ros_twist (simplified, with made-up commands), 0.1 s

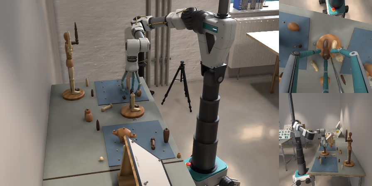R 425 -244 121, 6 4 -100, 64 76 7, 40, tips 0 -25 199, 22 14 199, -24 15 199. Base. Camera 1297 1287 1050, -46 -76 -47, -85 52 0

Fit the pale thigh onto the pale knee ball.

twist: {linear: {x: 0.000, y: 0.000, z: 0.000}, angular: {x: 0.00, y: 0.00, z: 0.00}}
gripper: {position: 0.043}
thumb: {thumb_x: 0.000, thumb_y: -0.010, thumb_z: 0.003}
index: {index_x: 0.000, index_y: 0.000, index_z: 0.000}
middle: {middle_x: 0.000, middle_y: 0.000, middle_z: 0.000}
cmd_vel: {linear: {x: 0.000, y: 0.000}, angular: {z: 0.00}}
